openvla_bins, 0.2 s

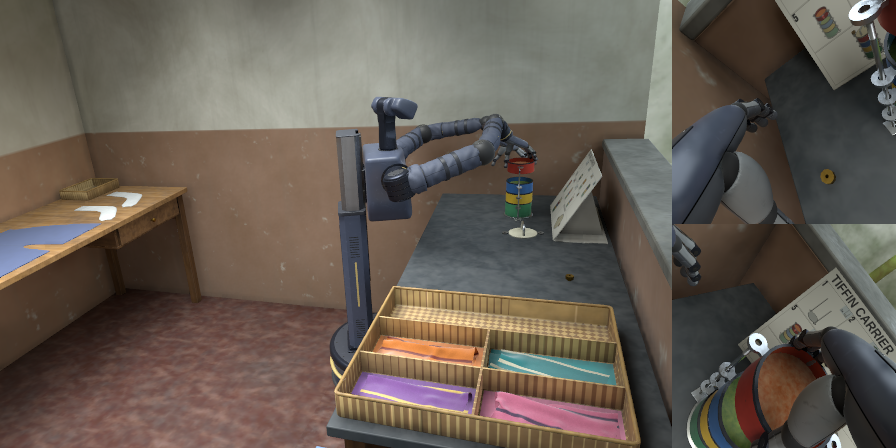R 790 -262 2320, 14 93 33, 99 -16 4, 96, tips 15 -9 123, 21 106 123, 4 109 126, -13 106 122, -29 106 101. L 815 -277 2524, 8 94 34, -96 -2 27, 96, tips 15 25 116, 21 -119 116, 4 -120 117, -13 -120 114, -28 -114 95. Base. Camera 1630, -8 -94 -34

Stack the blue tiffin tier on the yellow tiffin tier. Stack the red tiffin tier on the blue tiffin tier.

126 129 129 128 128 128 230 128 128 128 128 128 128 128 128 128 128 128 128 128 128 128 128 128 128 128 128 128 255 128 128 128 128 128 128 128 128 128 128 128 128 128 128 128 128 128 128
